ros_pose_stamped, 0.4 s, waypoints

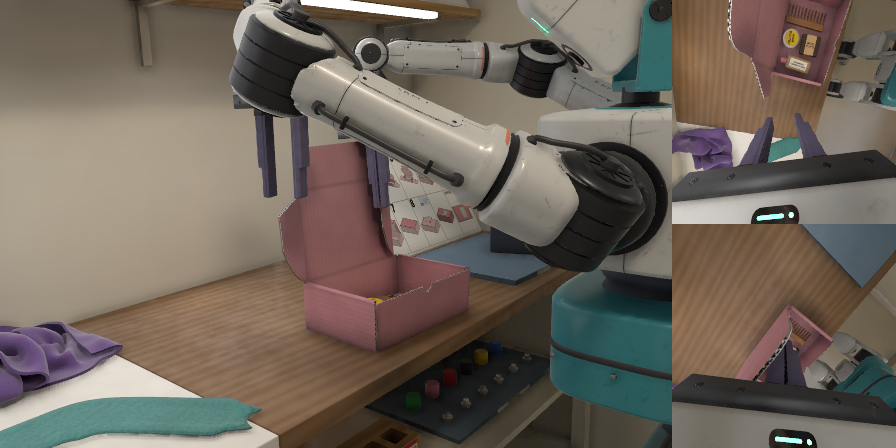R 520 -57 197, -8 0 -100, -89 -44 7, 2. L 491 204 256, 0 0 -100, -95 -32 0, 39. Base. Camera -168 806 380, 67 -72 -20, -74 -67 -4
right_pose: {position: {x: 0.5200, y: -0.0575, z: 0.1968}, orientation: {x: 0.848, y: -0.528, z: -0.035, w: 0.019}}
right_gripper: {position: 0.0017}
left_pose: {position: {x: 0.4912, y: 0.2040, z: 0.2555}, orientation: {x: -0.811, y: 0.585, z: -0.001, w: 0.002}}
left_gripper: {position: 0.0395}
base: {forward: 0.0000, left: 0.0000, turn_left: 0.000}

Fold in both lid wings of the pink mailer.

right_pose: {position: {x: 0.5066, y: -0.0674, z: 0.1986}, orientation: {x: 0.912, y: -0.408, z: -0.039, w: 0.015}}
right_gripper: {position: 0.0002}
left_pose: {position: {x: 0.4906, y: 0.2039, z: 0.2556}, orientation: {x: -0.813, y: 0.583, z: -0.001, w: 0.001}}
base: {forward: 0.0001, left: 0.0000, turn_left: 0.000}
